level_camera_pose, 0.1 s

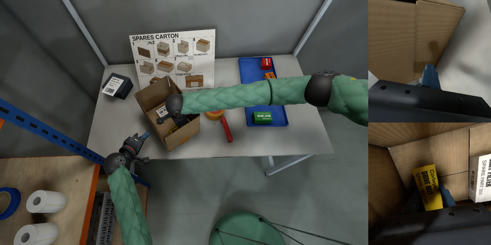R -66 807 372, 0 100 0, -56 0 83, 47. L -219 759 315, 35 52 78, -48 81 -33, 0. Base. Camera 845, -5 90 44, 100 6 0
R484702343500600500444500583047 L445690329535552578452581467000 B500500500

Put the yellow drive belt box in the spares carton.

R483703343500600500444500583044
